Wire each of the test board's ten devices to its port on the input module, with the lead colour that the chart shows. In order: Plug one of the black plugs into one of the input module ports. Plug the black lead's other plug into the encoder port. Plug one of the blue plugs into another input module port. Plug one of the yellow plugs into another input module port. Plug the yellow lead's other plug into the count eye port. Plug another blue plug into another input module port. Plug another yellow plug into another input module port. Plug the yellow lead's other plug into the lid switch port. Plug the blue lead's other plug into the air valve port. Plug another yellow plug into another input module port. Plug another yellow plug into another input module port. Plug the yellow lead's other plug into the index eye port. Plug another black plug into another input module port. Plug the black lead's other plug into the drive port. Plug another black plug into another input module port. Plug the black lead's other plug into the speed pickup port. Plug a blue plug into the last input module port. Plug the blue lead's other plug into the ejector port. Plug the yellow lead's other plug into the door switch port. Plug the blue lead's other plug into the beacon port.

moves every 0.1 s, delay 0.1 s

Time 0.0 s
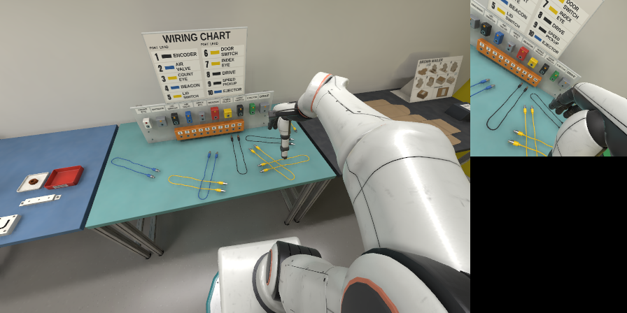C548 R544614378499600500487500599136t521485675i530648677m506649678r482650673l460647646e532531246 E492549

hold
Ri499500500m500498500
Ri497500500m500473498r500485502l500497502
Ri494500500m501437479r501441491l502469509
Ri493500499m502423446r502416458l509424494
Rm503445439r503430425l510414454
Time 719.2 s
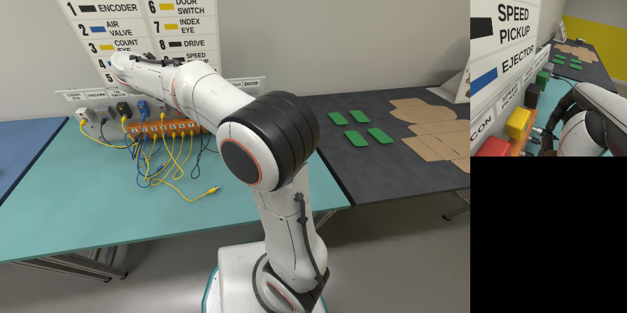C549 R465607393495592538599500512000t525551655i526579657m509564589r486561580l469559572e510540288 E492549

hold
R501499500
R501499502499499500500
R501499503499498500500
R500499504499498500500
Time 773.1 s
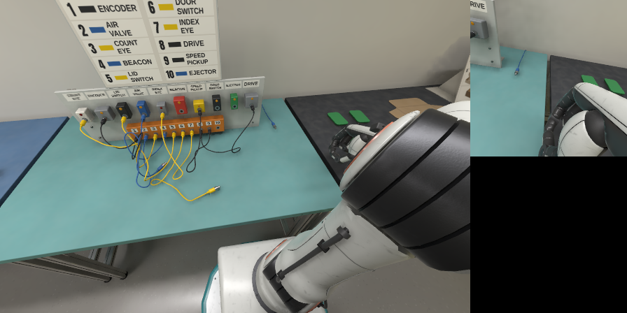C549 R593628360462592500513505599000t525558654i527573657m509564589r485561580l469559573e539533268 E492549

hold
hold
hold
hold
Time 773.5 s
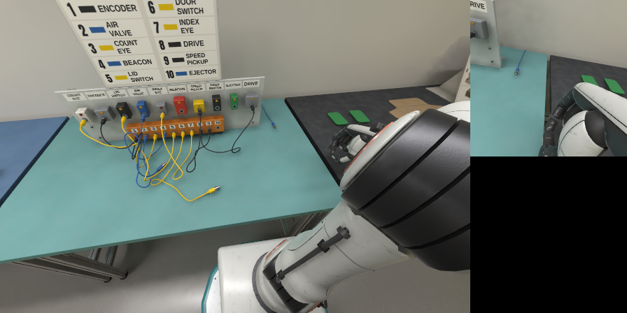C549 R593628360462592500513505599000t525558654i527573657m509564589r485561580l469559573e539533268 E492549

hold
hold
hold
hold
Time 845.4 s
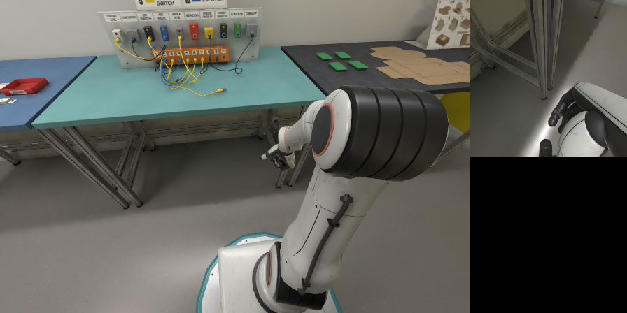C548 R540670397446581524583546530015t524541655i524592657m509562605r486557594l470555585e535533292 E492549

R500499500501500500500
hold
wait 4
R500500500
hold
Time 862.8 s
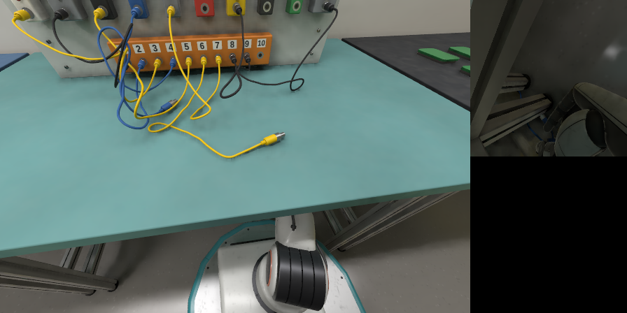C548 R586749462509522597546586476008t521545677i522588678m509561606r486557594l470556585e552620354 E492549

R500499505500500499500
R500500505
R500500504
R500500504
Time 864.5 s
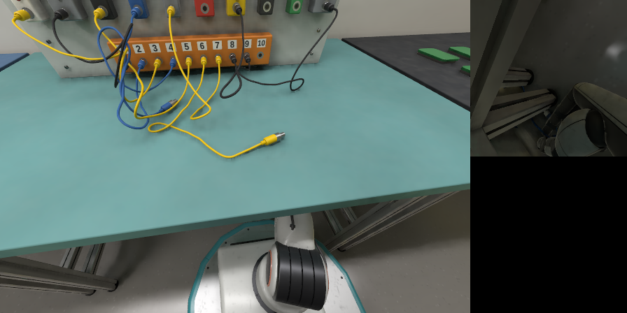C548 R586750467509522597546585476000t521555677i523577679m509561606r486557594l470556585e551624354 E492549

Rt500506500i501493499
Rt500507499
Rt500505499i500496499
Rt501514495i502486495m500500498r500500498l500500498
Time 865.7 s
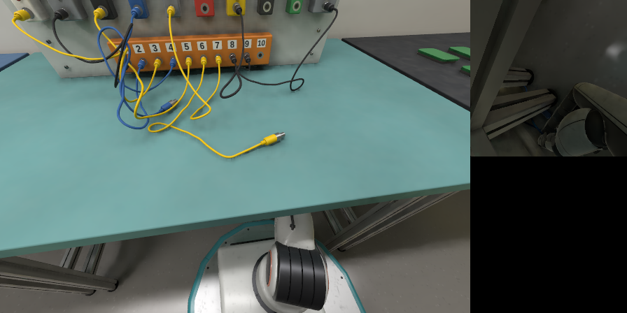C548 R586750467509522597546585476000t522559677i523574679m509561595r486557585l470557577e551624354 E492549

Rm500501496r500501496l500501497
hold
Rm500502498r499502498l500501498
Rm500502498
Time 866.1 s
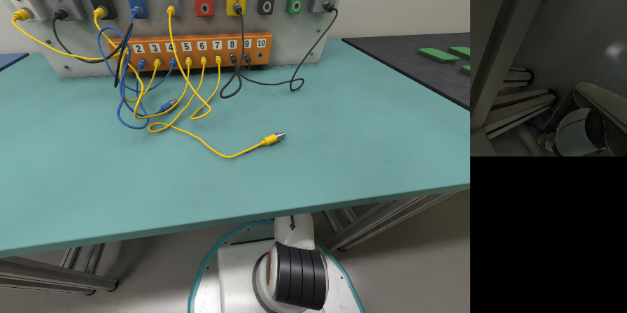C548 R586750467509522597546585476000t522559677i523574679m509563590r486559580l469559573e551624354 E492549

Rr499502499
Rr500502499
hold
hold
hold
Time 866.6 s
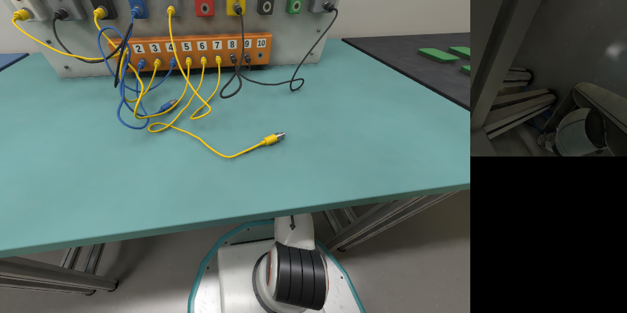C548 R586750467509522597546585476000t522559677i523574679m509564589r486561579l469559572e551624354 E492549

hold
hold
hold
hold
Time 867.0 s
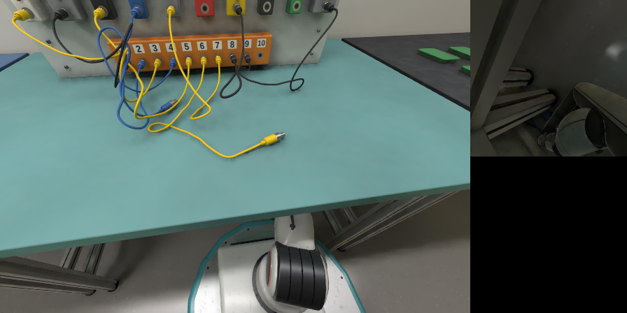C548 R586750467509522597546585476000t522559677i523574679m509564589r486561579l469559572e551624354 E492549

hold
hold
R497499498
R494499496
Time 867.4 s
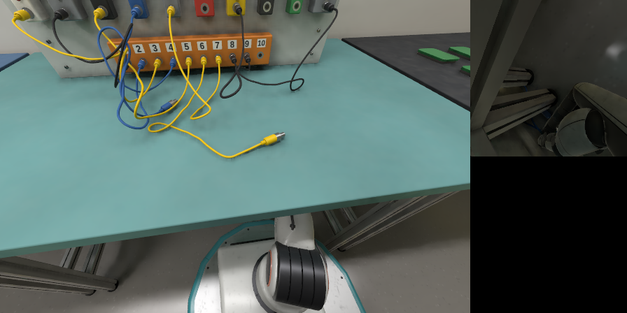C548 R586750467509522597546585476000t522559677i523574679m509564589r486561579l469559572e551624354 E492549

R490498494
R488497494
R486498493
R486499493
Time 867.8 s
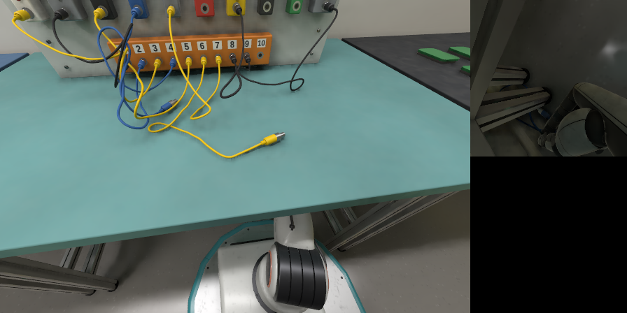C548 R582750465509522597546585476000t522559677i523574679m509564589r486561579l469559572e549622355 E492549

R486500492
R486500492
R486498492
R487497492
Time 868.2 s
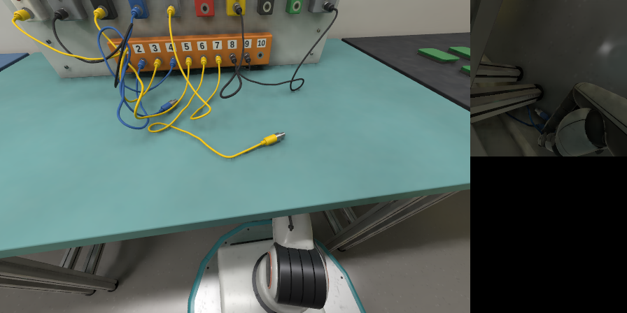C548 R575750460509522597546585476000t522559677i523574679m509564589r486561579l469559572e544619355 E492549

R487498491
R487500490
R488499490
R489498491
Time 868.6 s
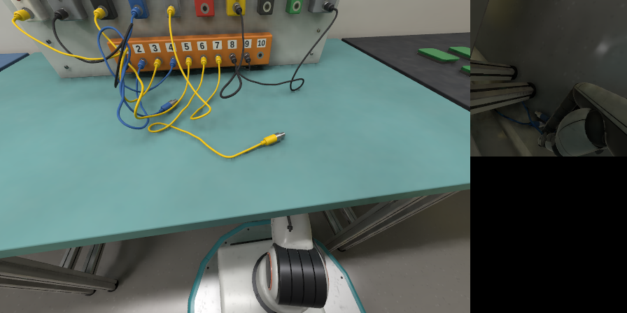C548 R569749456509522597546585476000t522559677i523574679m509564589r486561579l469559572e541616356 E492549

R489498491
R489498490500500499500
R490497490
R490497490500500498500
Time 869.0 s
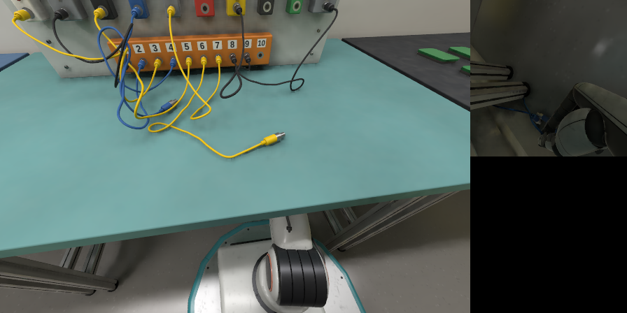C548 R565749452509522597547585476000t522559677i523574679m509564589r486561579l469559572e538614356 E492549

R489498490
R489499489500499498500
R489498489
R489498489501500498500
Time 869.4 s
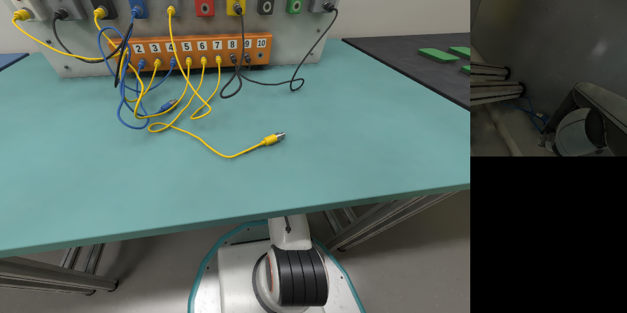C548 R560748447509522597550583476000t522559677i523574679m509564589r486561579l469559572e534611355 E492549

R491498492
R494498495
hold
hold
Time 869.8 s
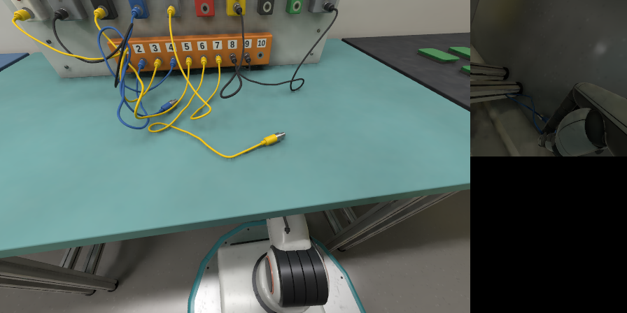C548 R557748444510522597551583476000t522559677i523574679m509564589r486561579l469559572e532611355 E492549

R500499500
hold
hold
B497500500
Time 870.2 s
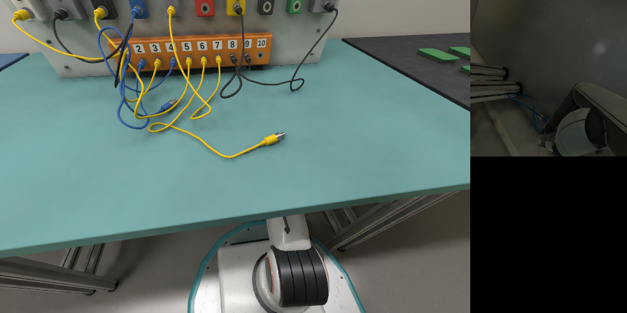C548 R557748444510522597551583477000t522559677i523574679m509564589r486561579l469559572e531611355 E492549

B490500500
R500499500 B481499500
B472499500
B465499500
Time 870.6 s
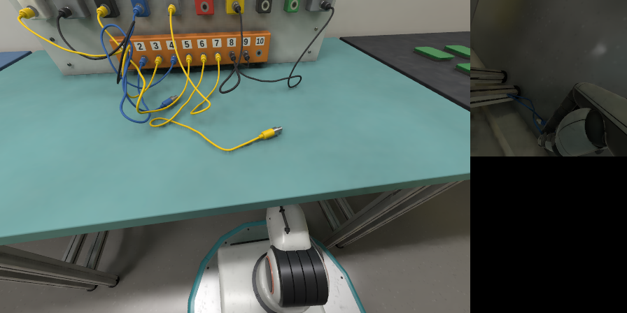C549 R551750441511522597550583476000t522559677i523574679m509564589r486561579l469559572e524613353 E492549

B459499500
B454498499
B447498499
B442498500
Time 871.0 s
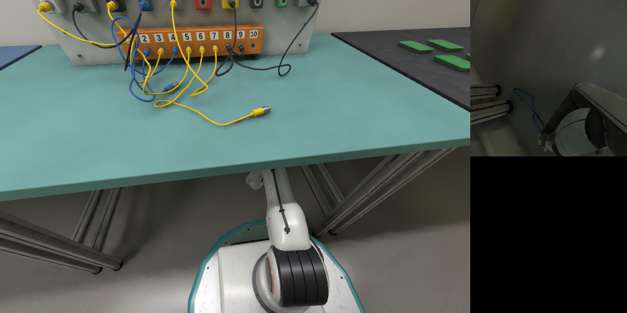C548 R565746439511522597550583476000t522559677i523574679m509564589r486561579l469559572e538609350 E492549

B438498500
B435497500
B433497500
B430498499
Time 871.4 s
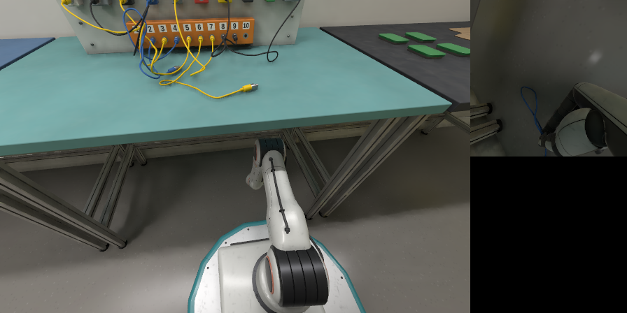C549 R560749431511522597550583476000t522559677i523574679m509564589r486561579l469559572e533612342 E492549

B429498499
B430498500
B430497500
B433497499
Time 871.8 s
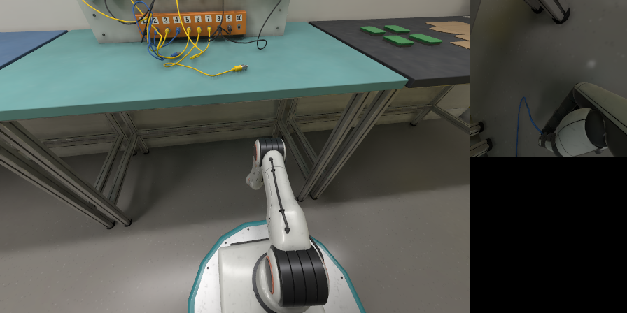C548 R558746445509522597551583477000t522559677i523574679m509564589r486561579l469559572e532609359 E492549

B436498499
B440498500
B444498500
B449498500
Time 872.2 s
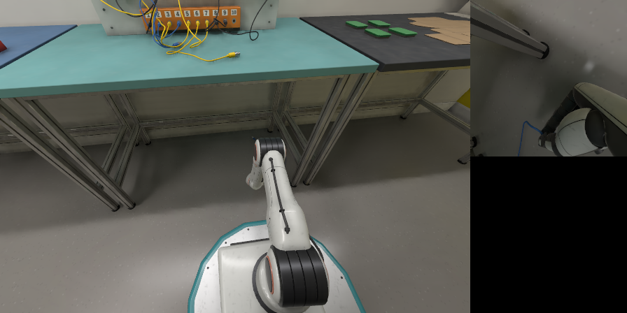C548 R556747441511521597550583476000t522559677i523574679m509564589r486561579l469559572e529610355 E492549

B455499500
B462499500
B469499500
B477499500
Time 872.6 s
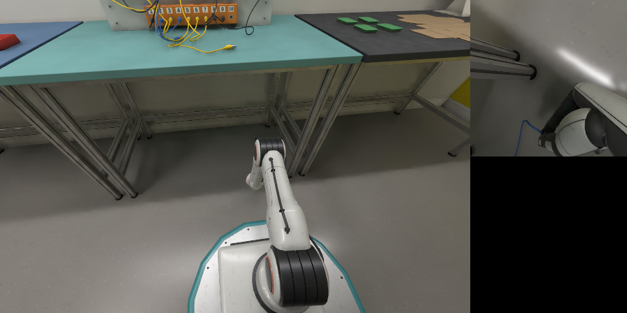C548 R556745439510521597550583476000t522559677i523574679m509564589r486561579l469559572e529608350 E492549

B485499500
B492500500
hold
hold
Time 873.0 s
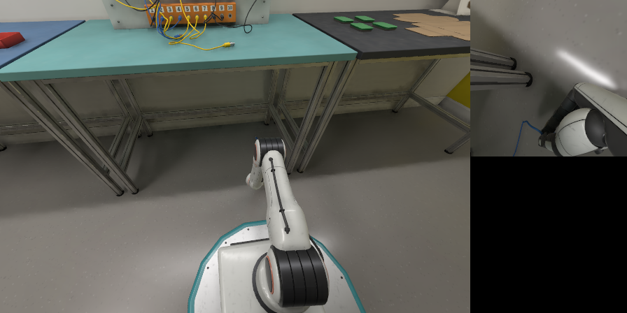C549 R556752445511521597550583476000t522559677i523574679m509564589r486561579l469559572e529615357 E492549

hold
hold
hold
hold
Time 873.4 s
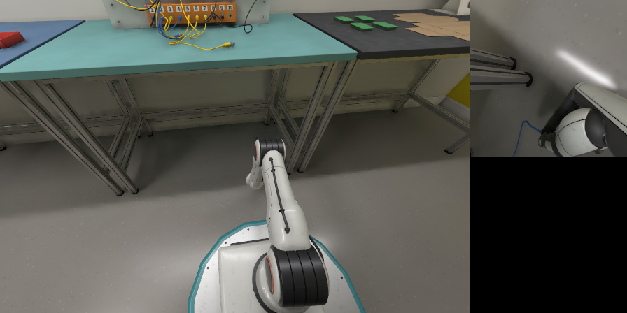C549 R557752445511522597550583476000t522559677i523574679m509564589r486561579l469559572e529615357 E492549

hold
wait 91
R500497500
R500493500e500494500
R500489500e500490500
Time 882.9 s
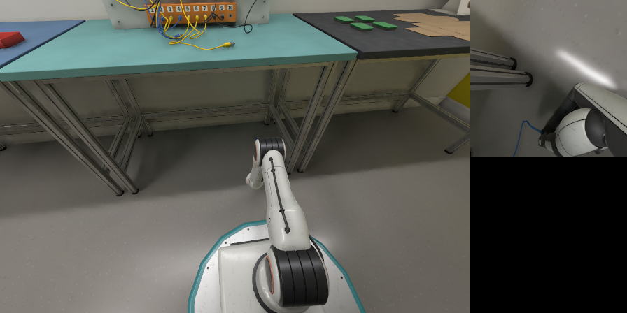C549 R557751445511522597550583476000t522559677i523574679m509564589r486561579l469559572e529614356 E492549

R500486500e500487500
R500483500e500484500
R500478501e500480500
R500476500e500477500
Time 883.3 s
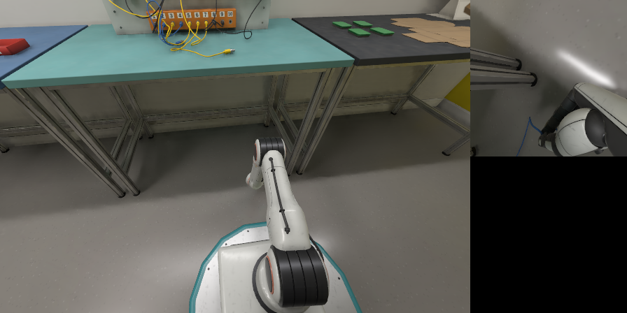C549 R559746445510521597550583476000t522559677i523574679m509564589r486561579l469559572e533609355 E492549

R500473499e500474500
R500475500e500476500
R500477500e500478500
R500478500e500479500
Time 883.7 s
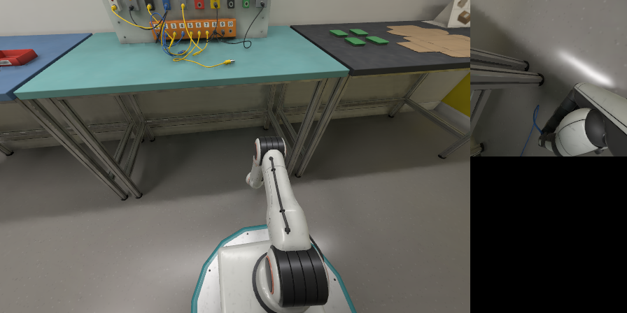C549 R554742439510522597550583476000t522559677i523574679m509564589r486561579l469559572e528605350 E492549

R500478500e500479500
R500476500e500478500
R500478499e500479500
R500479500e500480500
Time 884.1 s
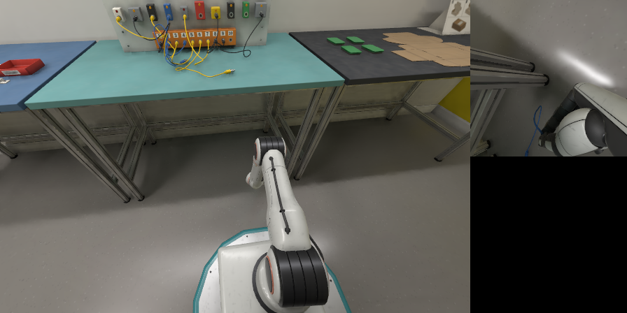C549 R558743446510522597550583476000t522559677i523574679m509564589r486561579l469559572e532606356 E492549

R500478500e500479500
R500476500e500478500
R500478499e500480500
R500482500e500483500
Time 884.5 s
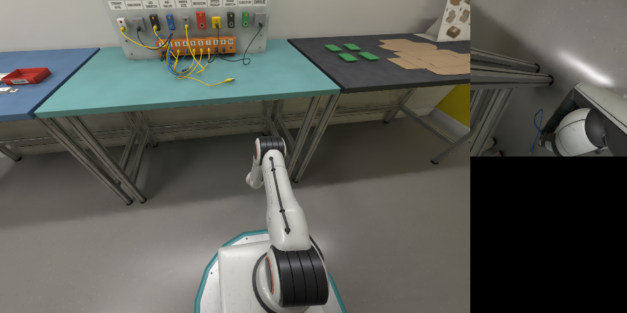C549 R554747442508522597551583477000t522559677i523574679m509564589r486561579l469559572e530610353 E492549

R500482500e500483500
R501480500e500482500
R500482500e500483500
R500480499e500481500
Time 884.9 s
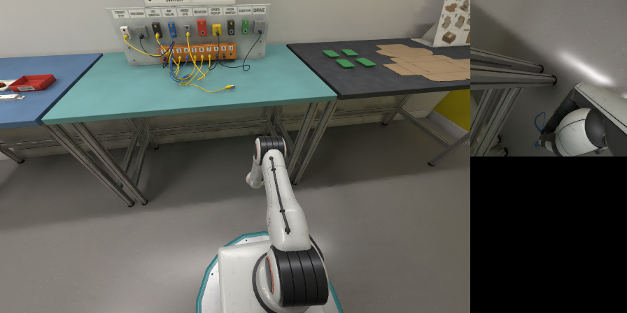C549 R554748442511522597550583476000t522559677i523574679m509564589r486561579l469559572e527611353 E492549

R500479499e500481500
R500481500e500483500
R500484500e500485500
R500484500e500485501
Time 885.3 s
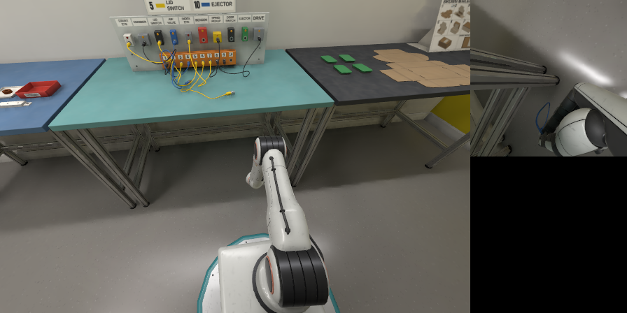C548 R558745444511522597550583476000t522559677i523574679m509564589r486561579l469559572e531608354 E492549

R500480500e500481500
R500479500e500481500
R500481499e500482500
R501481499e500482500
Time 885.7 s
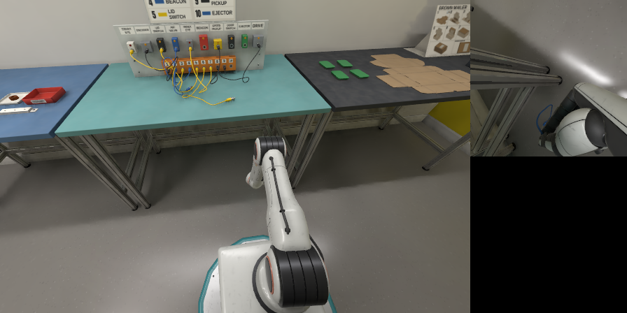C549 R556746442510522597550583476000t522559677i523574679m509564589r486561579l469559572e530609352 E492549

R500482500e500483500
R500481500e500482500
R500479499e500481500
R500481500e500483500
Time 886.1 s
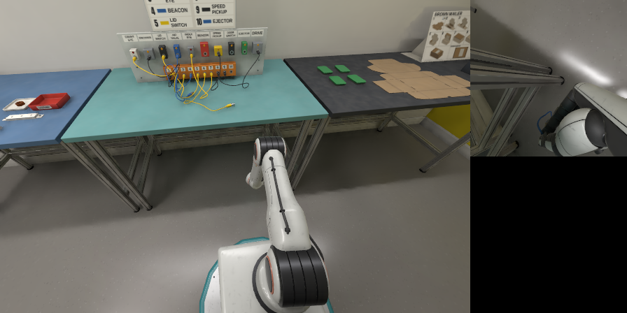C549 R558746442510521597550583476000t522559677i523574679m509564589r486561579l469559572e532609353 E492549

R500483500e500484500
R500482500e500483500
R500481499e500482500
R500482499e500483500
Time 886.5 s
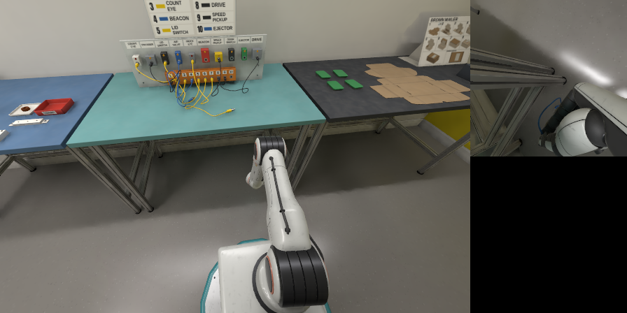C549 R557748441511522597550583476000t522559677i523574679m509564589r486561579l469559572e531612352 E492549

R500484500e500485500
R501487500e500489501
R501491500e500491500
R500495499e500496500
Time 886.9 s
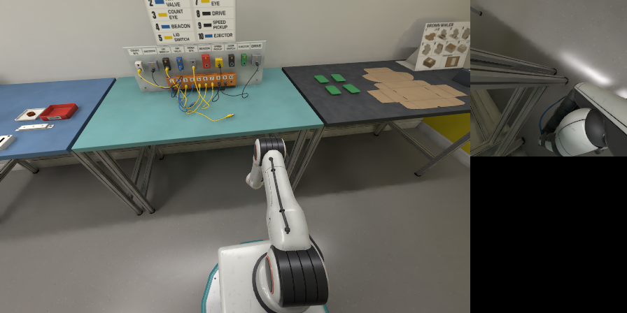C549 R554750440510522597550583476000t522559677i523574679m509564589r486561579l469559572e528613351 E492549

hold
hold
hold
hold
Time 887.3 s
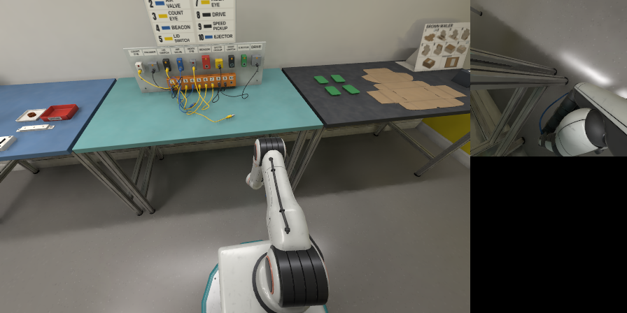C548 R556744439511522597550583476000t522559677i523574679m509564589r486561579l469559572e529607350 E492549

hold
hold
hold
hold
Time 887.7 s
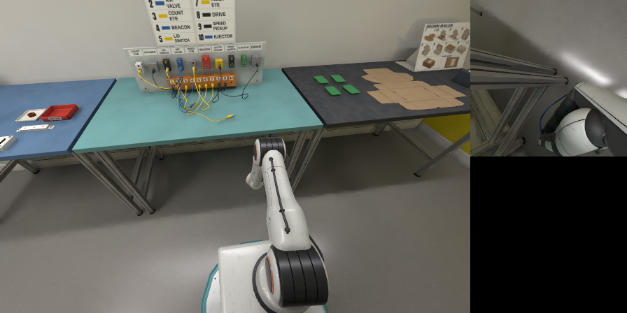C548 R556744439511522597550583476000t522559677i523574679m509564589r486561579l469559572e529607350 E492549

hold
hold
hold
hold
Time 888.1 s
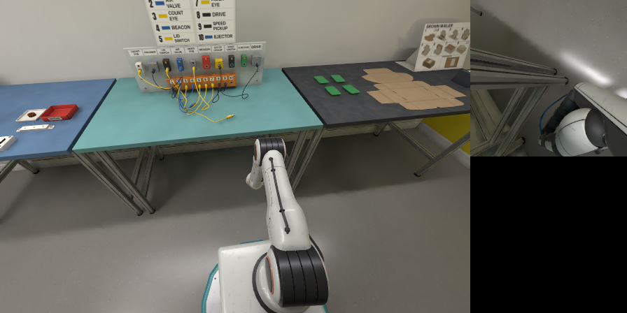C548 R556744439511522597550583476000t522559677i523574679m509564589r486561579l469559572e529607350 E492549

hold
hold
hold
hold
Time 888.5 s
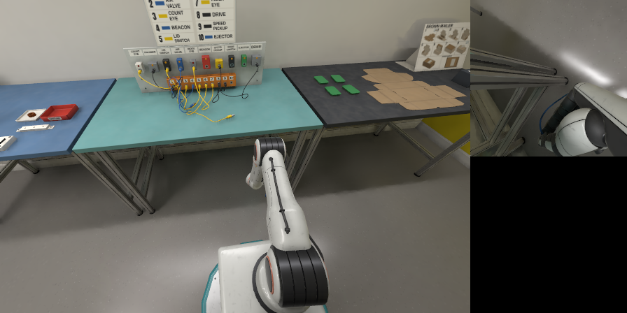C548 R556744439511522597550583476000t522559677i523574679m509564589r486561579l469559572e529607350 E492549

hold
R499498500499498502500
R498497500497497503500
R499495498495495504500
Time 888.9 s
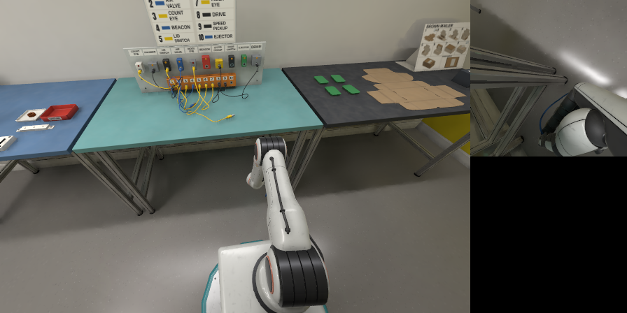C548 R555743439509524597549584475000t522559677i523574679m509564589r486561579l469559572e530605350 E492549

R498495495493493505500
R499494493492492506500
R500493490490492506500
R501493486489491505500
